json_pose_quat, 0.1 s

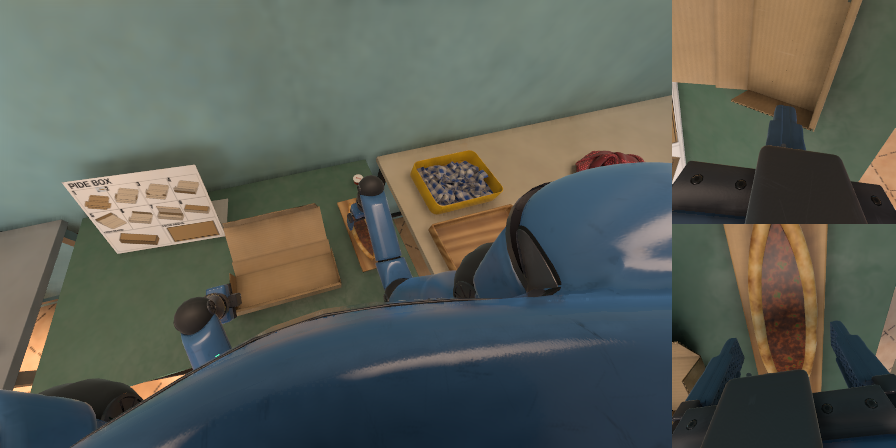R 463 -248 84, 4 -1 -100, 8 -100 1, 94. L 313 238 123, 34 -4 -94, -94 4 -34, 0. Base. Camera 92 -20 844, 45 -15 -88, -31 -95 0
{"right": {"position": [0.463, -0.248, 0.084], "rotation": [0.006, 0.999, 0.040, 0.020], "gripper": 0.094}, "left": {"position": [0.313, 0.238, 0.123], "rotation": [0.111, -0.680, 0.712, -0.132], "gripper": 0.000}, "base": [0.000, 0.000, 0.000]}

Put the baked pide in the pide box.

{"right": {"position": [0.461, -0.254, 0.072], "rotation": [0.004, 1.000, -0.001, 0.000]}, "left": {"position": [0.313, 0.237, 0.123], "rotation": [0.110, -0.680, 0.712, -0.133]}}
